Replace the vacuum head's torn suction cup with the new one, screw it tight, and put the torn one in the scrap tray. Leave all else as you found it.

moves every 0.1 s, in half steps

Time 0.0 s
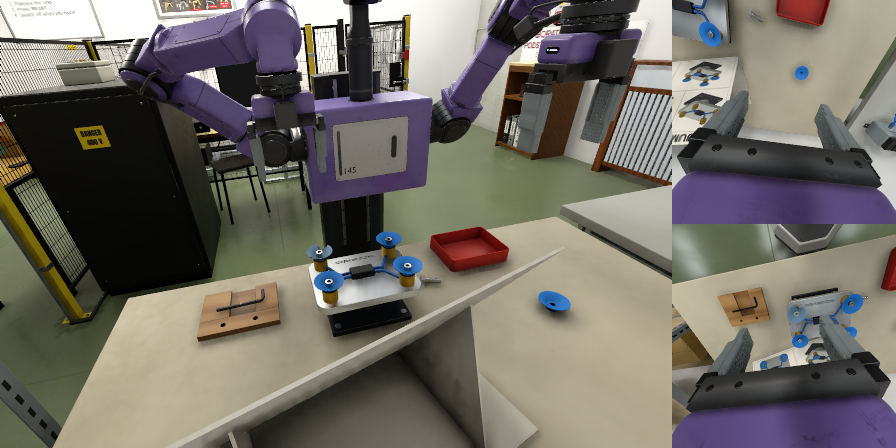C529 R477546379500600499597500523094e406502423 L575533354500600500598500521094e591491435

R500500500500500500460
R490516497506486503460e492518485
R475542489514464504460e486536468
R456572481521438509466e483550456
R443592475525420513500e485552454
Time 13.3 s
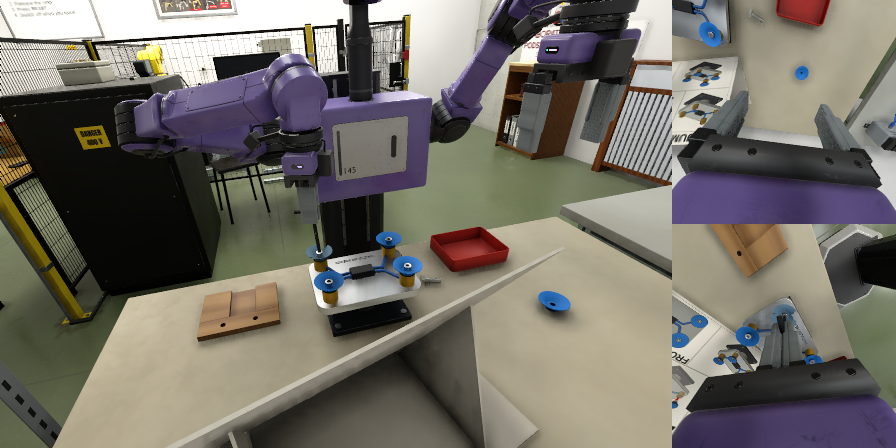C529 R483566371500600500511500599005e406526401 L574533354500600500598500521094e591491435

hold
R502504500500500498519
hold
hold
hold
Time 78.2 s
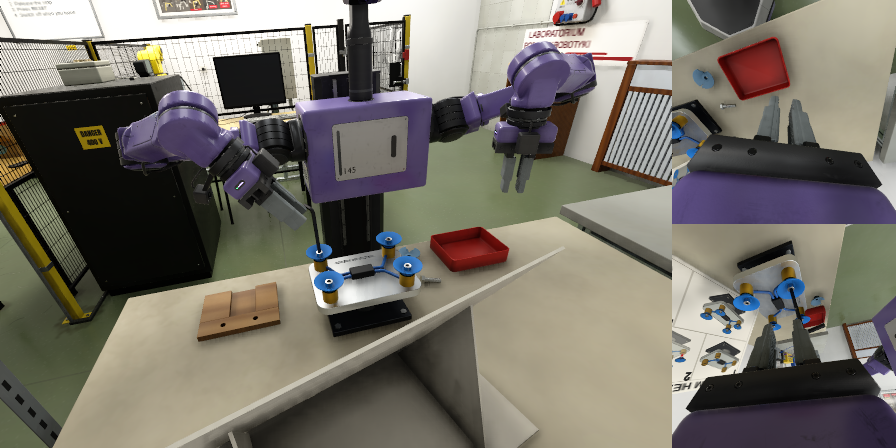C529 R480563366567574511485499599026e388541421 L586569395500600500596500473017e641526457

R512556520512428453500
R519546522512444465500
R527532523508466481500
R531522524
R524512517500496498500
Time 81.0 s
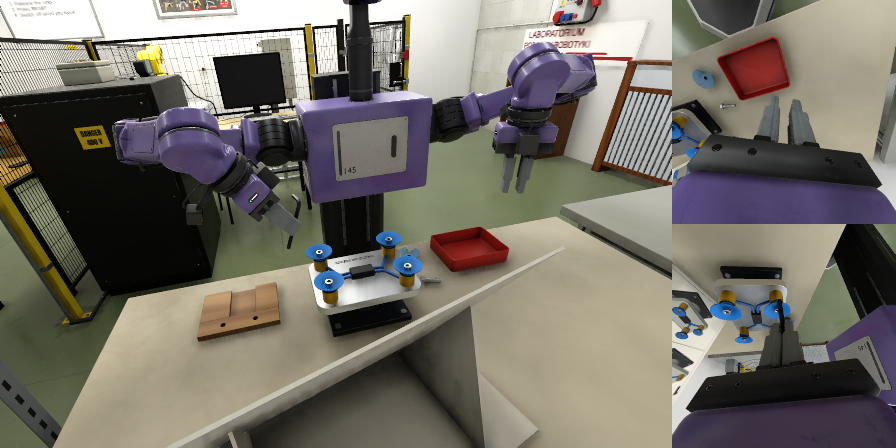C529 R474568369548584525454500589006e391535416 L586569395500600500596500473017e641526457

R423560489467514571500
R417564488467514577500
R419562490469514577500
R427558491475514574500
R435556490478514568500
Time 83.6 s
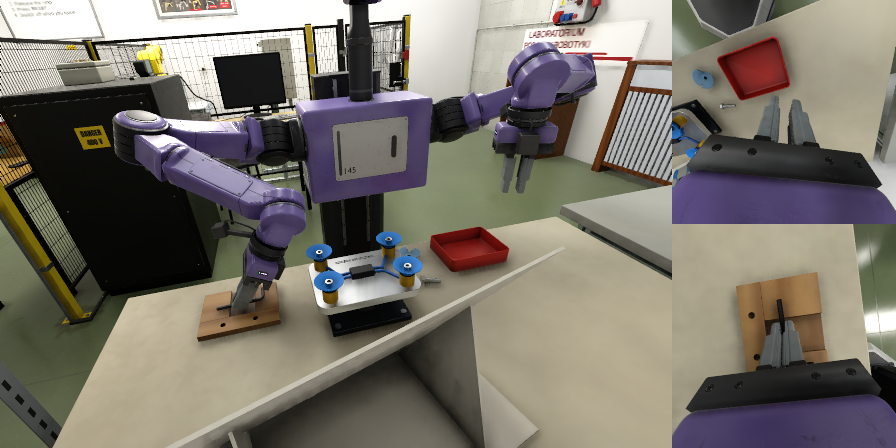C529 R442607364449585488475499597006e400531405 L586569395500600500596500473017e641526457

R500500500500500500508 L447528504500500500540
L421544505500500500540
R498496500 L409550505500500500512
R498472502e490500513 L401556504e464492427
R498442504500500496500 L397556502
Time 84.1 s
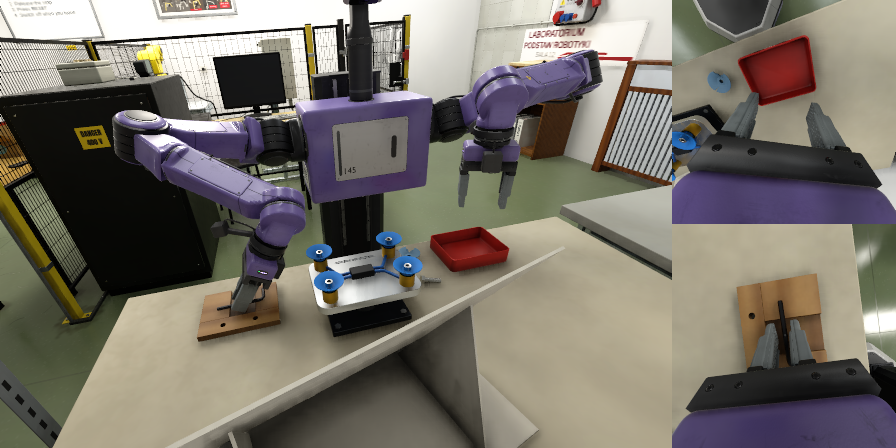C529 R442606365449585488475499597017e399531406 L569578396501600501596499473068e636522446

R493410507503500488500 L395556501
R487390510505500478500 L395556501
R478380515508500469500 L397560506e437504420
R474380517511500463500 L398560510e431512421
R476394515511500463500 L408556509
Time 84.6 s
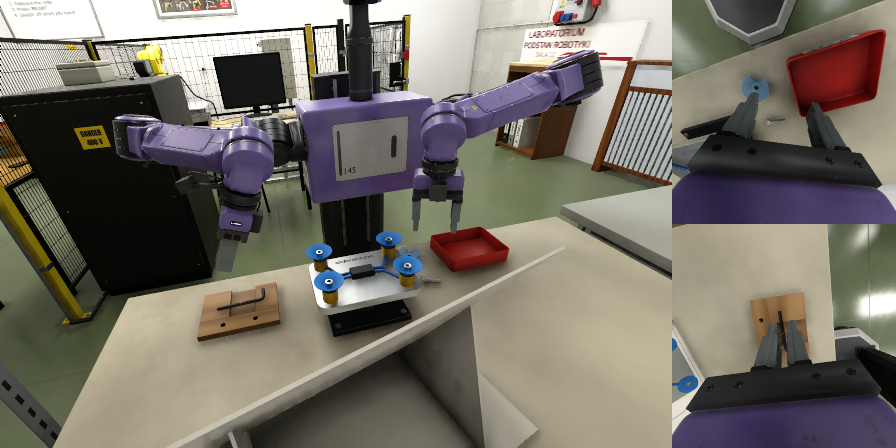C529 R439582367465593491474500597014e390535420 L546592397501600501596499473068e621522427

R480414512510500469500 L423546507
R487448508506500481500e490526515 L453528504
L480512502
L496502500
hold
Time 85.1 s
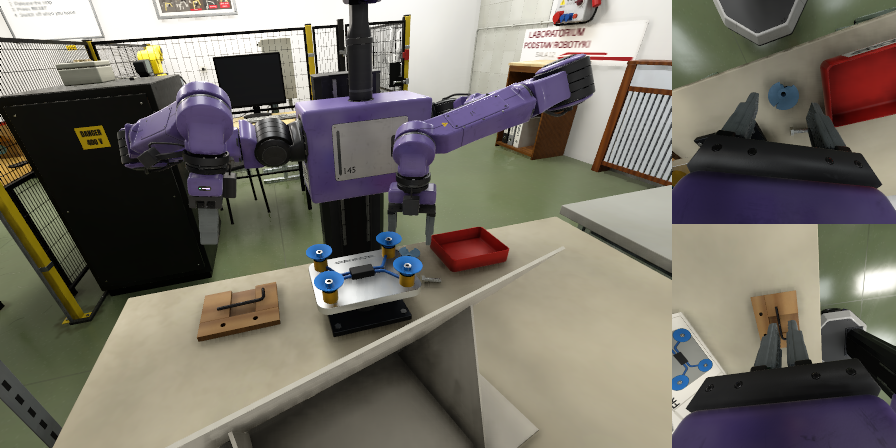C529 R436571369480598495474500597014e387541425 L536598398501600501596499473068e613522420

hold
hold
hold
hold
hold
L498520498
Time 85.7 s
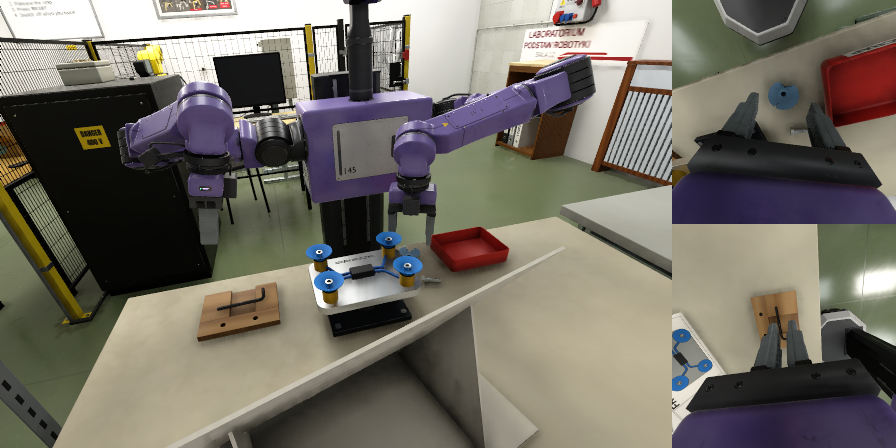C529 R436571369479598495474499597014e387541425 L536598398501600500596500473068e613522420

L497542494e496528485
L497554494
L497550496
L498532498
hold
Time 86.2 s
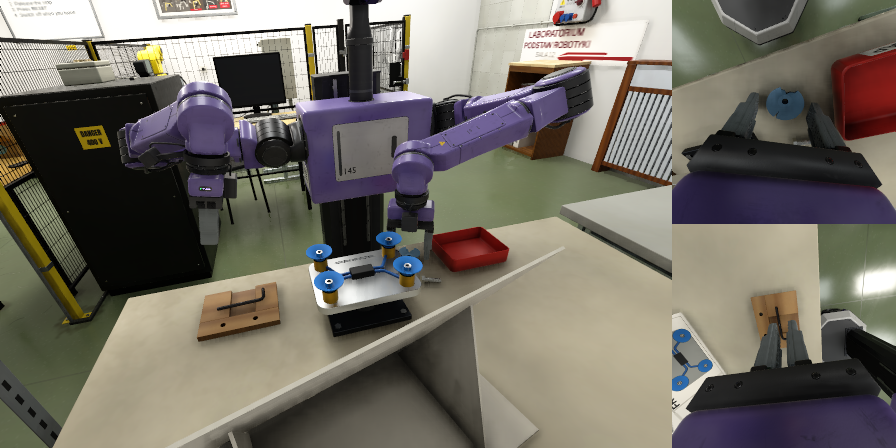C529 R436571369479598495474499597014e387541424 L535608397501600501596500473068e612528416

hold
hold
L500500500500500502474
hold
hold
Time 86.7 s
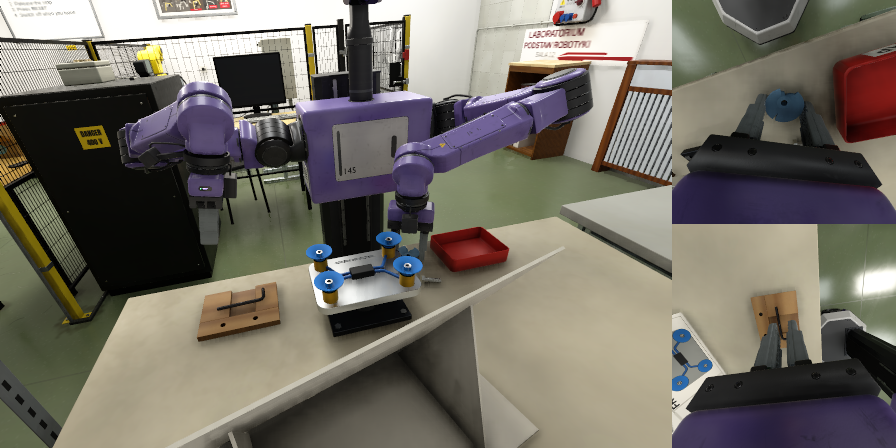C529 R436571369479598495474499597014e387541424 L535608397500600500596500473048e612528417

hold
L502500500500500500492
hold
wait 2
L500470502
L502440502e504472515
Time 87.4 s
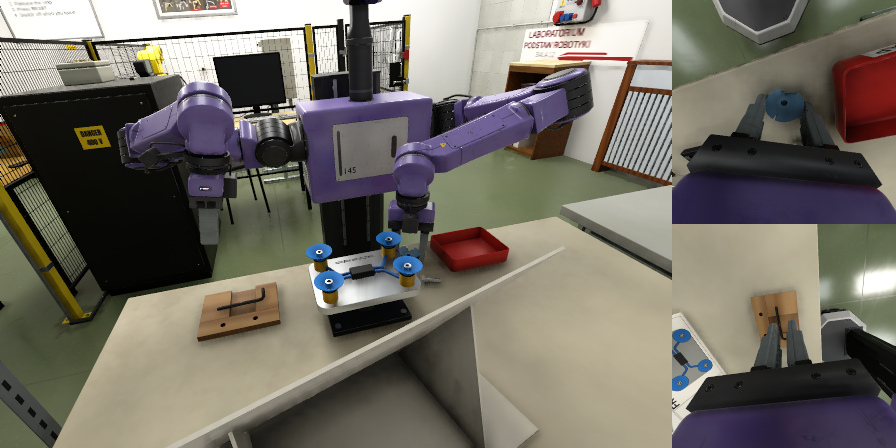C529 R436571369479598495474499597014e387541424 L535607397500600500596500473048e612528417

L522420501500500498500e522462531
L546420500500500498500e539468545
L577426497500500496500e559474562
L599434500500500496500e570484573
R502498500 L613456502501500494500e573500577
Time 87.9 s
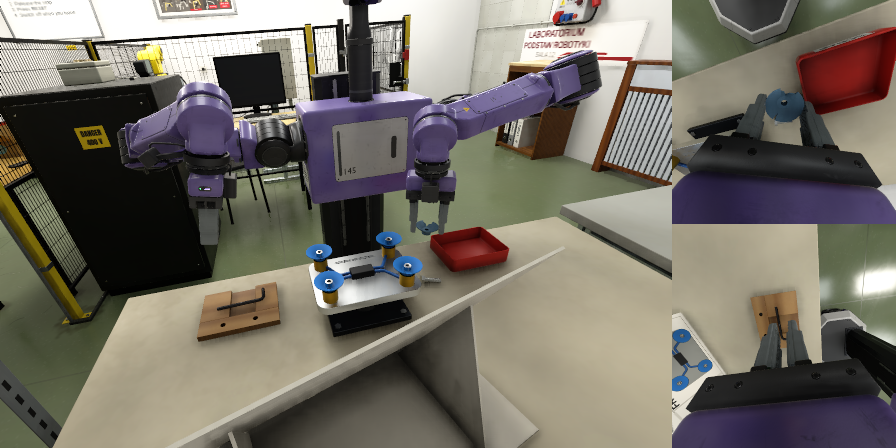C529 R436571369479598495474499597014e387541424 L547590397501600500596499473048e622521428

L614478504e573514579
L606504505501500494500e566528572
L590522505
L560542503
L530550502
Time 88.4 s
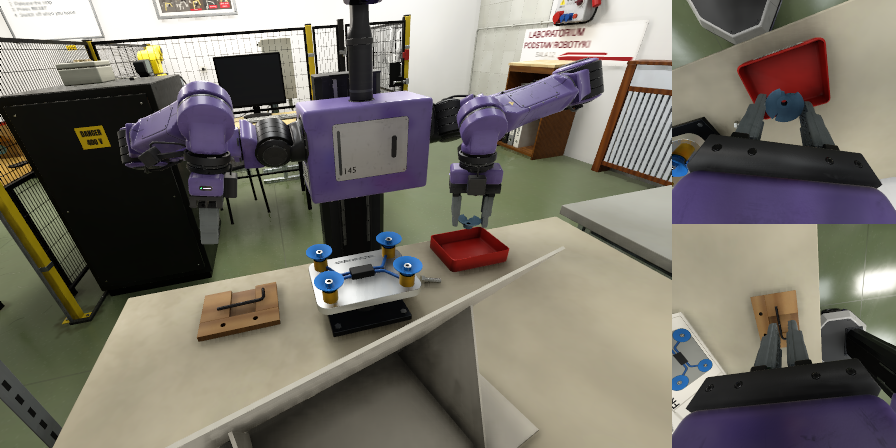C529 R436571369479598495474499597014e387541424 L569590398503600500596497473048e636527443

L510538501498500498500
hold
hold
hold
hold
